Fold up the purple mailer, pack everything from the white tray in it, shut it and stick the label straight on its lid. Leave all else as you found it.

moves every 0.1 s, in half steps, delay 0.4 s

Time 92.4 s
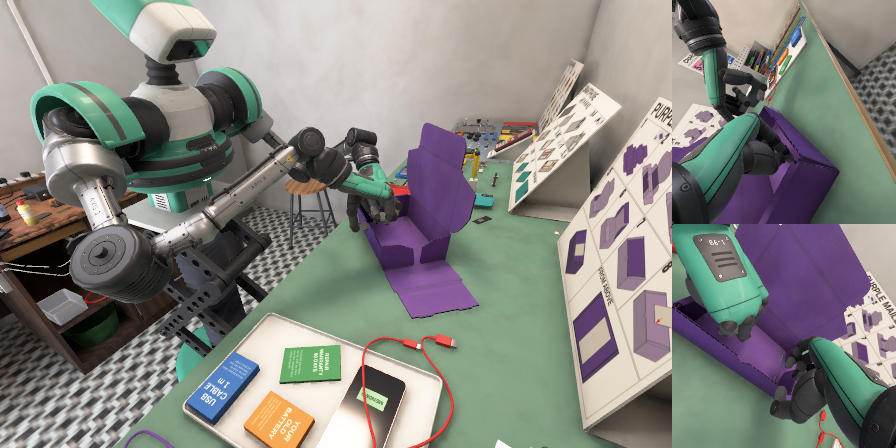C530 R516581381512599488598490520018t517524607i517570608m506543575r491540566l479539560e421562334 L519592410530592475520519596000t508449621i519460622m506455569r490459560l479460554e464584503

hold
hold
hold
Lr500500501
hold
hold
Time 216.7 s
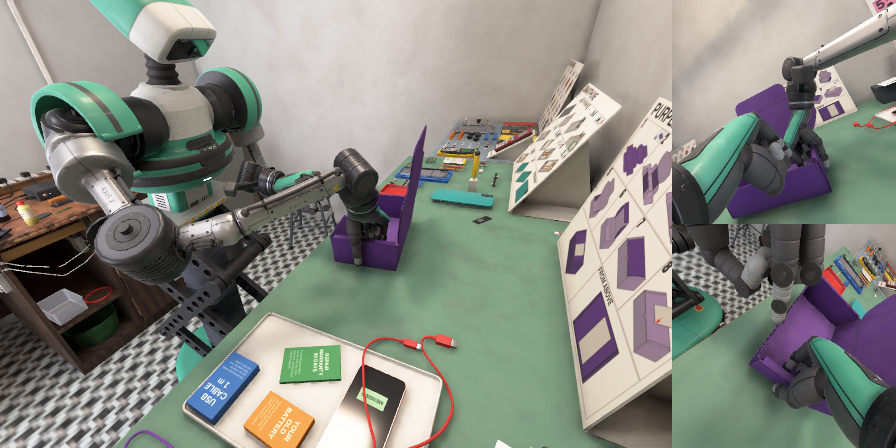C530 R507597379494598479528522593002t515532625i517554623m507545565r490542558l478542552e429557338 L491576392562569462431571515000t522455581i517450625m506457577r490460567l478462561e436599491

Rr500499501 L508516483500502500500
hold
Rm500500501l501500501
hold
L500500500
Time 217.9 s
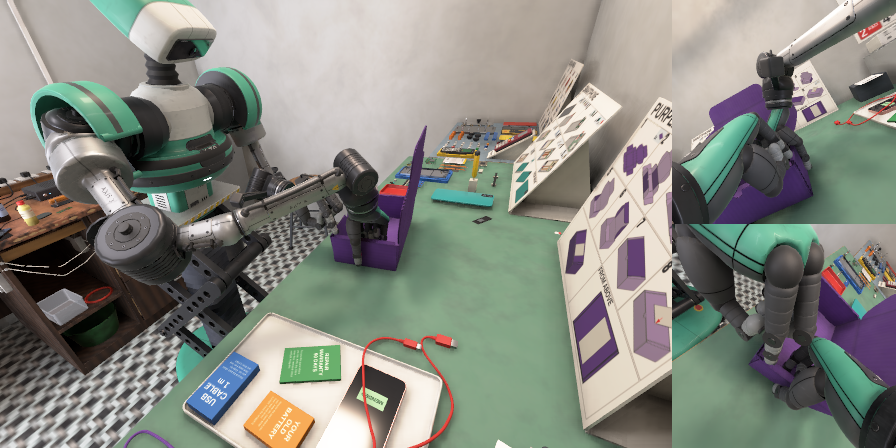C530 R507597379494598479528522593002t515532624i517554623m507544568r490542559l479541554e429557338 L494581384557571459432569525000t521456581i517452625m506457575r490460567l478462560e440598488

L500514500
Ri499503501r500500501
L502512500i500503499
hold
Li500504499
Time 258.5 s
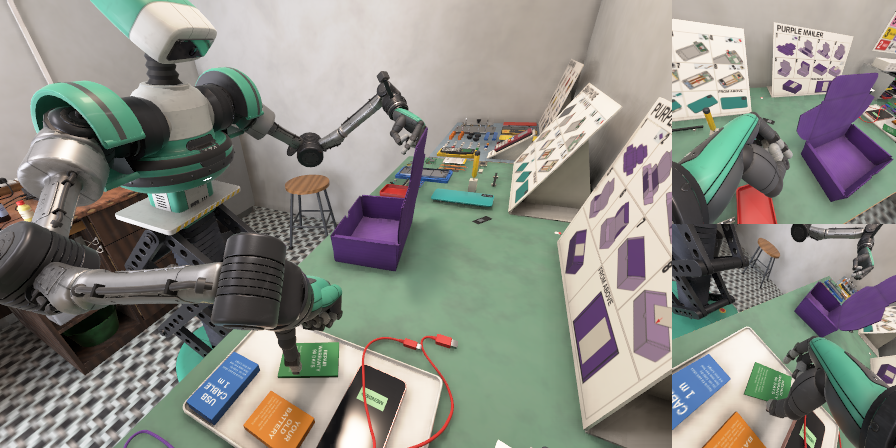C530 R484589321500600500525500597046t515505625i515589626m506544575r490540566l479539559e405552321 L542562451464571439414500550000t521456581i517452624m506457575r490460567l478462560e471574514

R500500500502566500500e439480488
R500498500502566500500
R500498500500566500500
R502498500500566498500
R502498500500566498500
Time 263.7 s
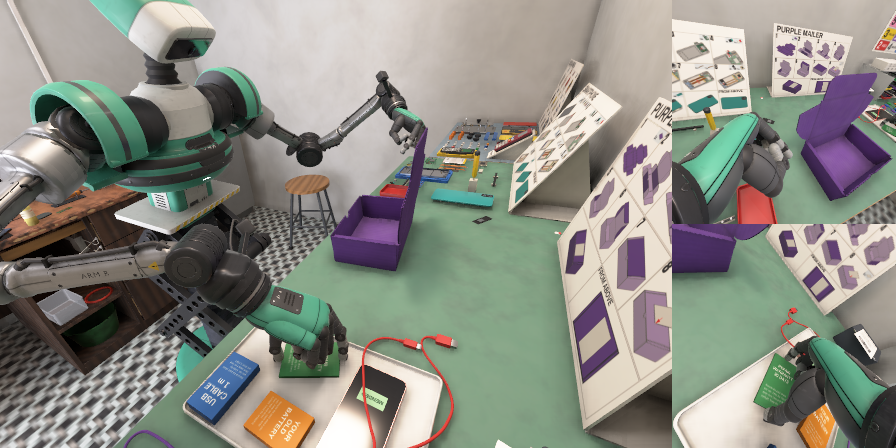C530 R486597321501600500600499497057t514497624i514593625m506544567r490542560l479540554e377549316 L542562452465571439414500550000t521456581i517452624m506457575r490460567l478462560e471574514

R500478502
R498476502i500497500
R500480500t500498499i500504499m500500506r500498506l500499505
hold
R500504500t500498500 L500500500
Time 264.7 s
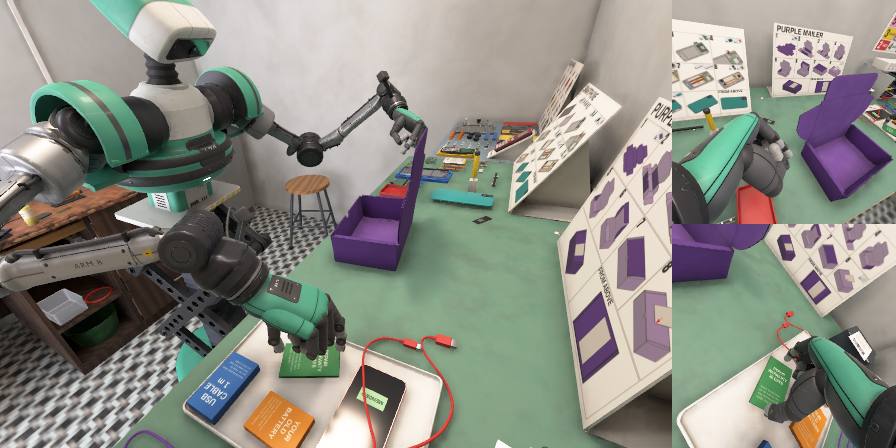C530 R485592321500600500600500497051t515502624i515591625m506544574r490540566l479539559e377547316 L542562451465571439414500550000t521456581i517452624m506457575r490460567l478462560e471574514

R480458451500530500500t500495499i500505500
R475460430500544500500t500496500
R474480424500550500500t500498500
R472490420500552500500
R474492426500550500500
R482496453500534500500
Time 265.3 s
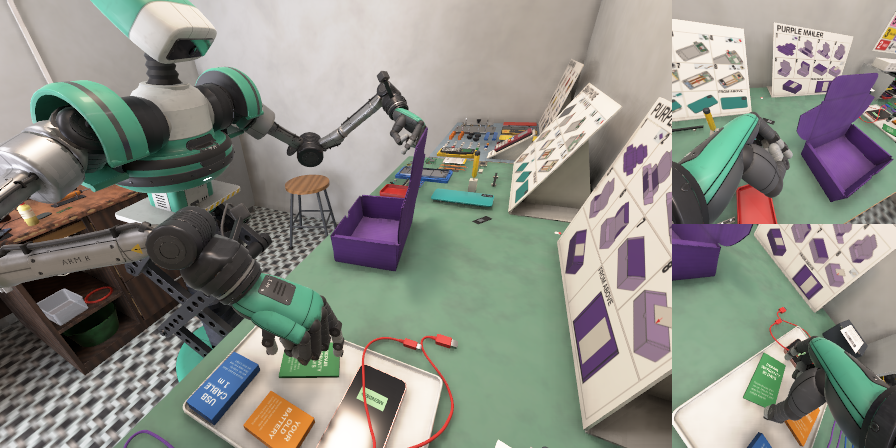C530 R483589316500600500599500487056t515499624i515595625m506543575r490540566l479539559e375545315 L542562451464571439414500550000t521456581i517452624m506457575r490460567l478462560e471574514

R492498481
hold
hold
hold
R498520502t500501500
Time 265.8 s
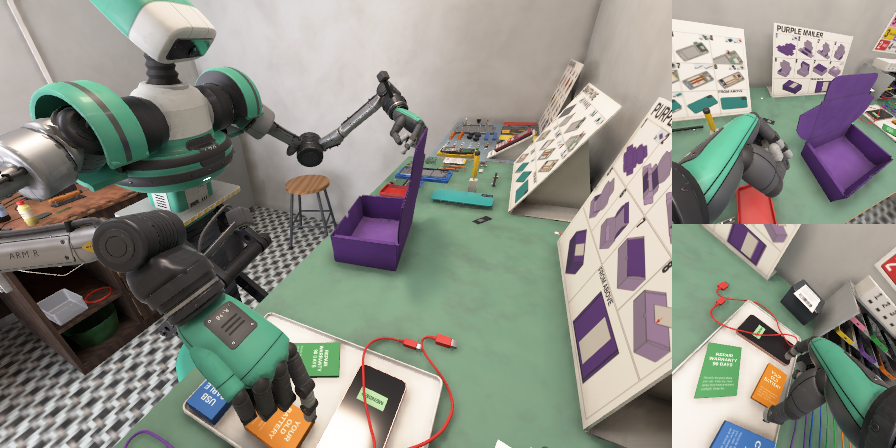C530 R477586299500600501586500450058t515497624i515596625m506543575r490540566l479539559e371539314 L542562451465571439414500550000t521456581i517452624m506457575r490460567l478462560e471574514

R498540500
R496546499
R498536500
R500528500
R500524500
R500516500
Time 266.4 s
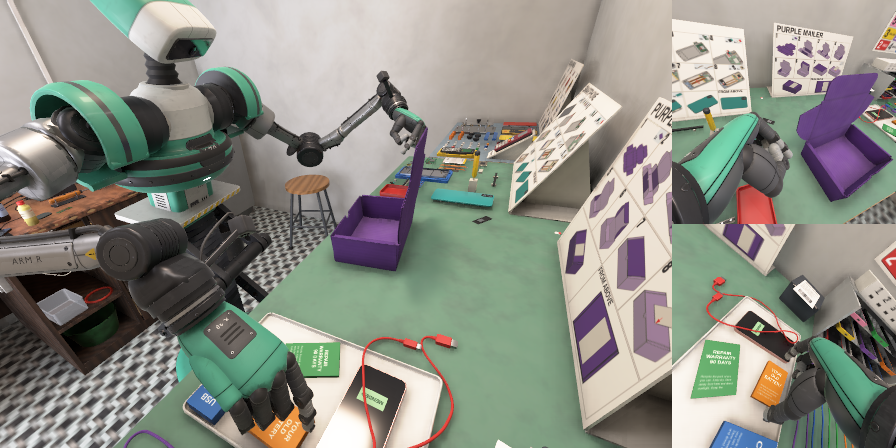C530 R477589299500600500586500449057t515498624i515596625m506543575r490540566l479539559e371540314 L542562451465571439414500550000t521456581i517452624m506457575r490460567l478462560e471574514

R500506502
hold
Rt500502500i500496500
Rt500508500i500490500
Rt500509500i500492500
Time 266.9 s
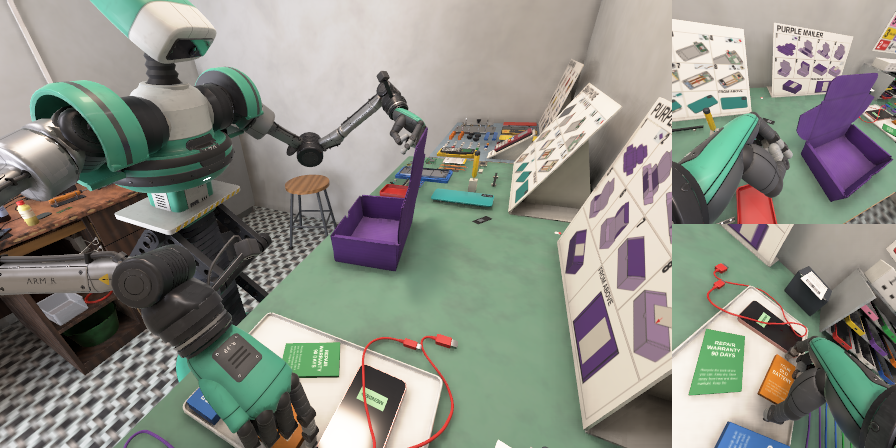C530 R477596299500600500586500449057t515498624i515596625m506543575r490540566l479539559e371542315 L542562451465571439414500550000t521456581i517452624m506457575r490460567l478462560e471574514

Rt500505500i500494500m500500499r500501499
Rt500511500i500489500m500500497r500500498l500500498
Rt501517500i501482500r500500497
Rt501518500m500500497r500500497l501500497
Rt501519499i501481499m500500497r500500497
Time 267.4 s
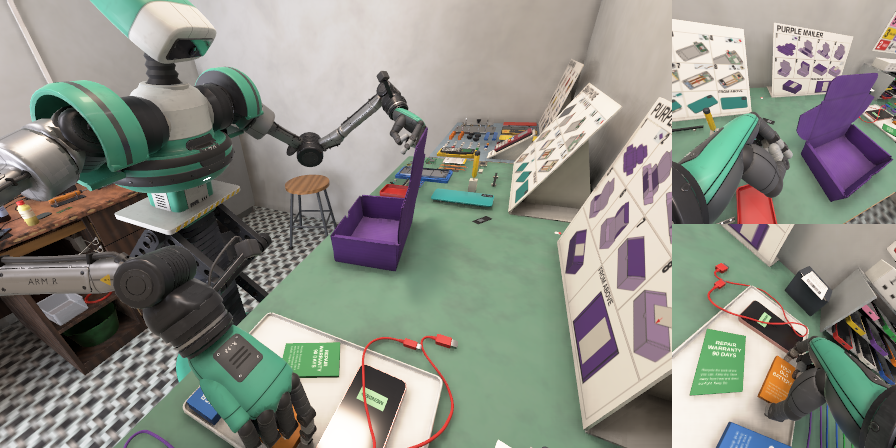C530 R477597299500600500586500449047t515504625i515589625m506543575r490540566l479539559e371542315 L542562451465571439414500550000t521456581i517452624m506457575r490460567l478462560e471574514

Rm500500497r500500497l501501498
Rm500500497r500500497l500501498
R500496500m500500497r500500497l500500498
R500480500m500500497r500501497l500500498
R500456498
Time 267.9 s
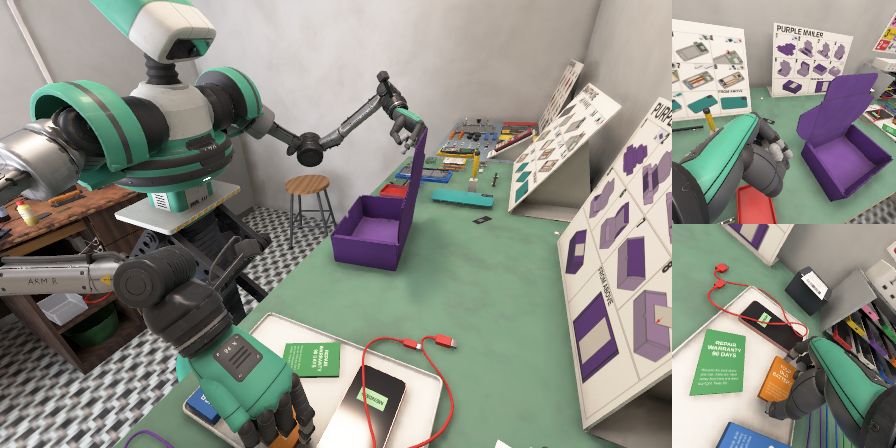C530 R477597299500600500586500449045t515506625i515587625m506543570r490540562l479539556e371542315 L542562451465571439414500550000t521456581i517452624m506457575r490460567l478462560e471574514

R500430498m500500497l500501498
R500418500m500501498r499501499
R500440500
R500474500
Rt500519499i502481499m500501499r500501499l500501499
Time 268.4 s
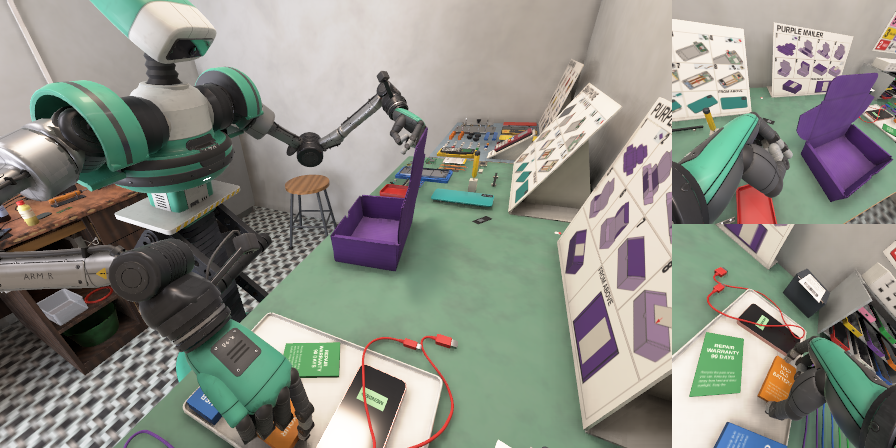C530 R477593299500600500586500449045t515506625i515587625m506543566r491541558l479540553e371541315 L542562451464571439414500550000t521456581i517452624m506457575r490460567l478462560e471574514

hold
hold
R513492554500498500500
R528484609500496500500
R536478640500494500500
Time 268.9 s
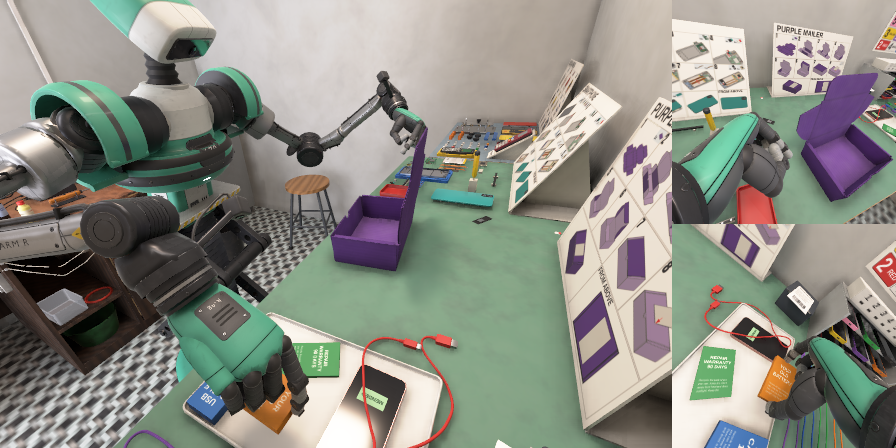C530 R477581299500600500586500449045t515506625i515587625m506545563r490542557l478541551e371539314 L542562451464571439414500550000t521456581i517452624m506457575r490460567l478462560e471574514

R536476636500494500500e565548509
R537474634500494500500e579546513
R539474632500494500500e590544518
R539478632500494500500
R541482633500494500500
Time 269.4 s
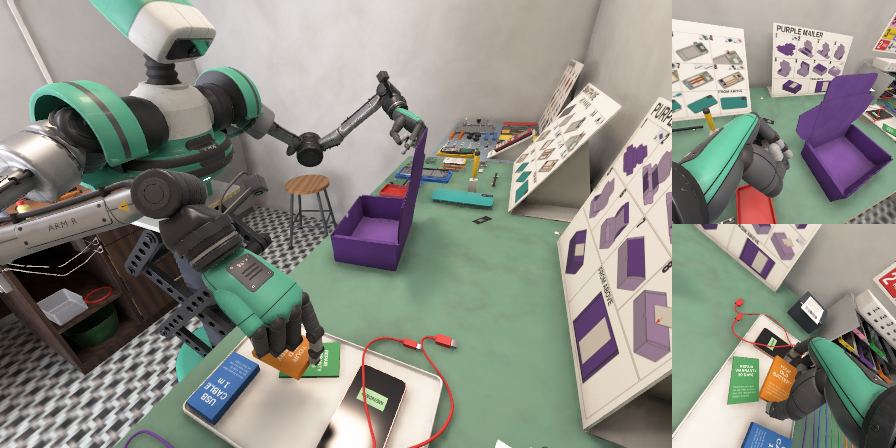C530 R481579315500600500587500451045t514506625i516587626m506545563r490542556l478542551e376544315 L542562451465571439414500550000t521456581i517452624m506457575r490460567l478462560e471574514

R545486631500492502500
R549490630500490502500
R556494628502488500500
R559498629502488498500
R560500627500490498500e595500571
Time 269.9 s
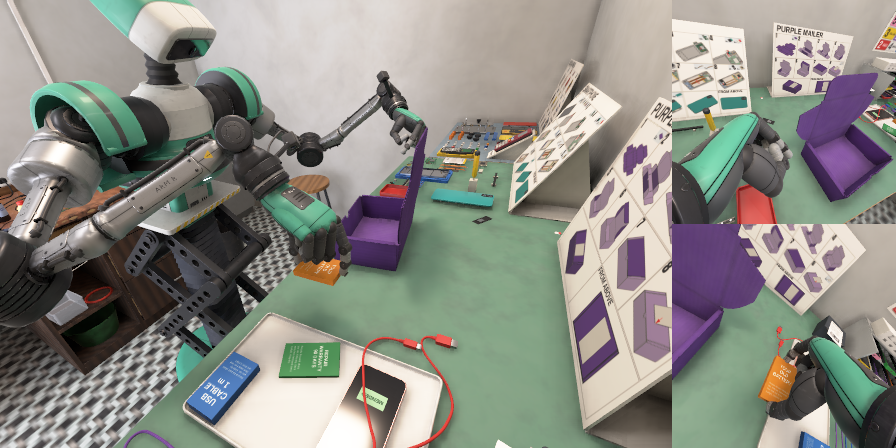C530 R491574348501600500589499455045t514506625i516587626m506545563r490542556l478542551e399555320 L542562451465571439414500550000t521456581i517452624m506457575r490460567l478462560e471574514

R560502623500494500500t502518499r500501500e591492577
R562506623500496500500e584490584
R563512621e574492593
R563524617500498498500e564478583
R559542605e551478573
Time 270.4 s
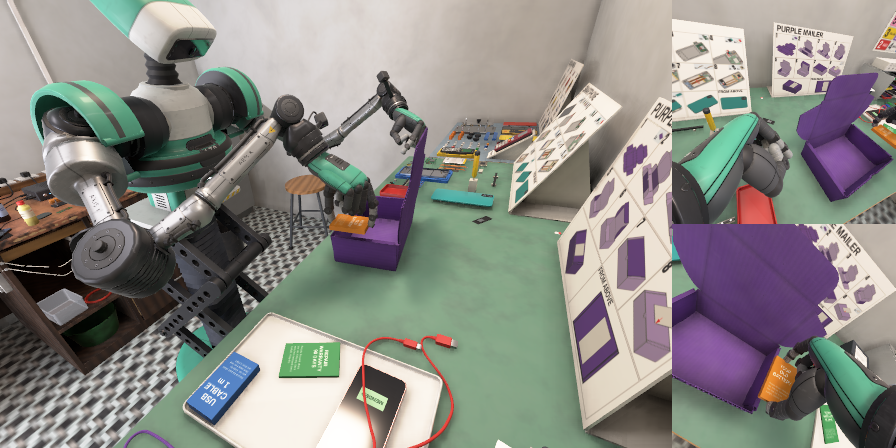C530 R505572381500600500593500463045t514506625i516587626m506545563r490542556l478542551e425560336 L542562451465571439414500550000t521456581i517452624m506457575r490460567l478462560e471574514

R542580566e520506545
R521612527e491536519
R506600501
R501564496t501514499i500486499
R499530496t500505500i500495500
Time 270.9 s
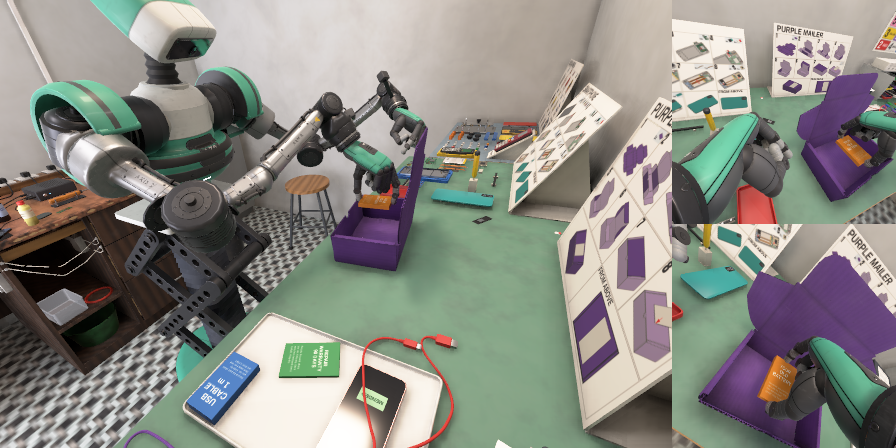C530 R520577410499600499594500466046t515506625i516587626m506545563r490543556l478542551e443555358 L542562451465571439414500550000t521456581i517452624m506457575r490460567l478462560e471574514

Rt500499500i500501500
Rt500499500i501501500
Rt500499500i500502500
Rt500498500i500502500
Rt500494500i500506500m500499502r500499501l500499501
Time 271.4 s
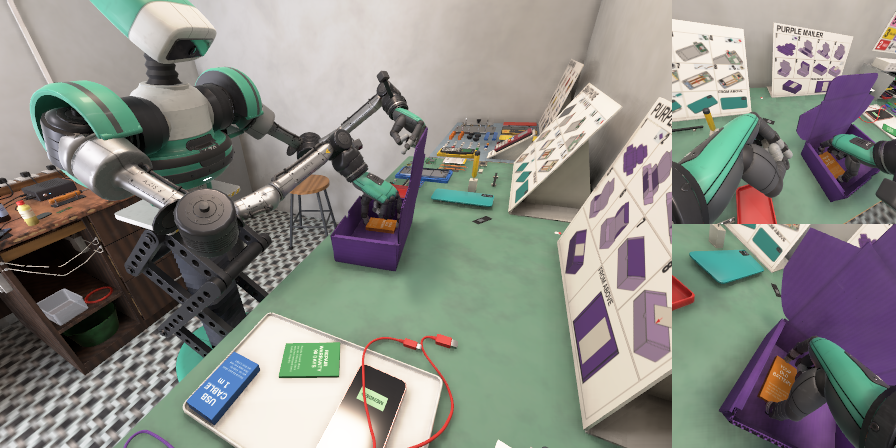C530 R523596414500600500594500466046t515505624i515587625m506545563r490543556l478542551e442561361 L542562451465571439414500550000t521456581i517452624m506457575r490460567l478462560e471574514

Rt500495500m500499505r500500503
Rm500498507r500499504l501498505
Rm500499507r500497504l501499504
Rm500500506r500498504
Rr500498504l501499503
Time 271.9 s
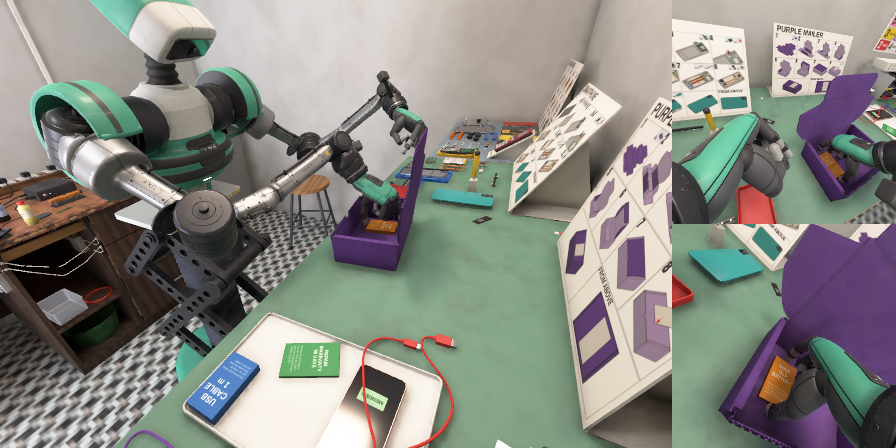C530 R523596414500600500594500466052t515501624i515592625m506545563r490543556l478541551e441561360 L542562451465571439414500550000t521456581i517452624m506457575r490460567l478462560e471574514

Rr500500502
Rr500500502l500499502
Rr500500502l500500502
Rr500500502
hold
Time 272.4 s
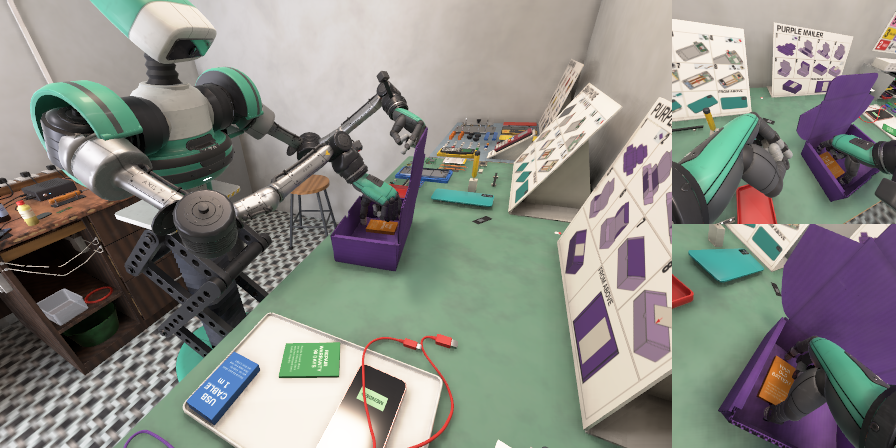C530 R523596414500600500594500466056t515498624i516595625m506543573r490540563l479539556e441561360 L542562451464571439414500550000t521456581i517452624m506457575r490460567l478462560e471574514

hold
R496462503
R492424503
R480396487
R465400463e497466461
R450428423e471480428
R440462389
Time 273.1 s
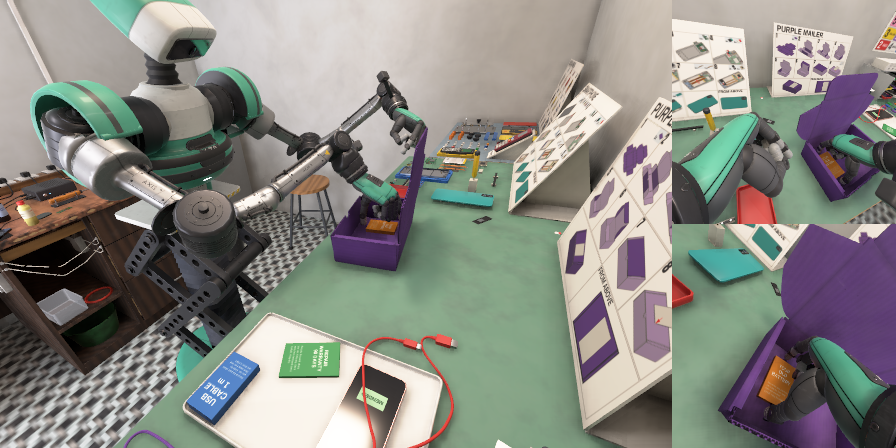C530 R523595414500600500594500465056t515498624i516595625m506543574r490540566l479539559e442561360 L542562451464571439414500550000t521456581i517452624m506457575r490460567l478462560e471574514

R435490366
R436494362t500503500i500497500
R435498366t500508500i500495500
R433502370t500505500i500495500e391490413
R424510373500504502500t500505500i500495500e378482419
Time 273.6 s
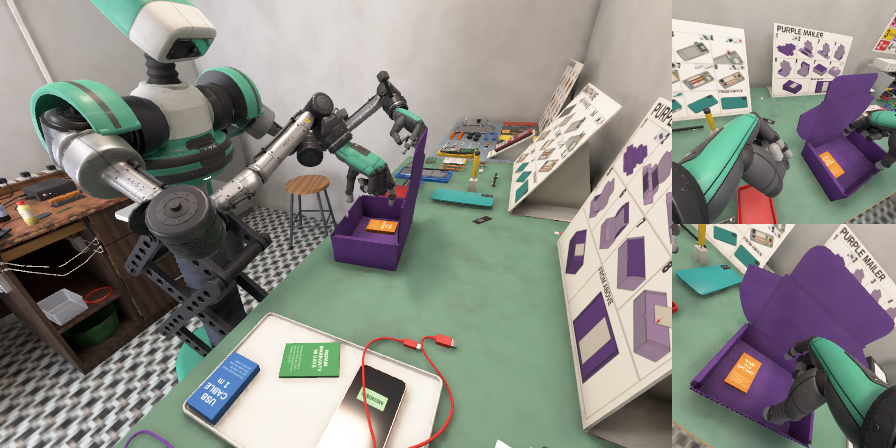C530 R513575401501600500594499465056t515498624i516595625m506543574r490540566l479539559e437556348 L542562451464570439414500550000t521456581i517452624m506457575r490460567l478462560e471574514

R418514376500506502500t500501500i500499500
R413518381500508502500t500506500i500494500r500501499
R415518384500508502500t500502500i500497500r500501500
R415520384500508502500t500503500i500496500
R415520384500508500500t499500500i499500500
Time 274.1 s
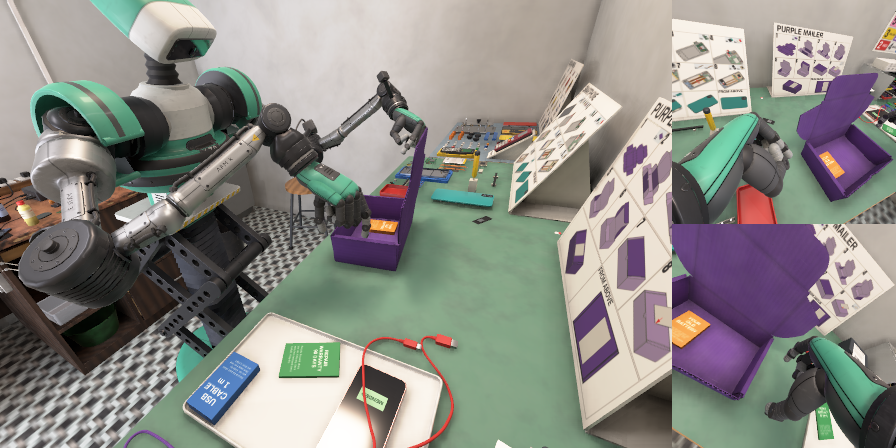C530 R497575368501600500594499465047t515504624i516589625m506543574r490540566l479539559e411555325 L542562451464570439414500550000t521456581i517452624m506457575r490460567l478462560e471574514

R414520386500510500500
R416520386500510500500
R415520384500510502500e403362529
R418518388500508500500e426386539
R446510424500506500500
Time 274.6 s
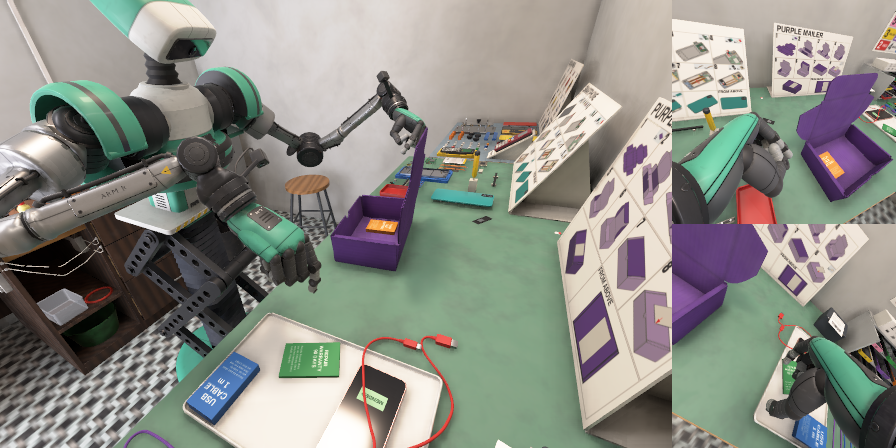C530 R476580338500600500591500459041t515508624i515584625m506543574r490541566l479539559e375541314 L542562451464570439414500550000t521456581i517452624m506457575r490460567l478462560e471574514

R476504467
hold
hold
hold
hold
